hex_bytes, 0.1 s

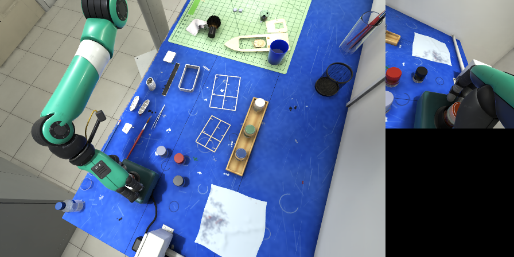R -275 658 83, 0 100 0, 66 0 -75, 64, tips 22 16 153, 30 100 155, 6 100 155. Camera 1513, -10 93 34, 99 11 0

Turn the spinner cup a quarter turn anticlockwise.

8007FF79C8008008006C58008178008007EA8008007E6800
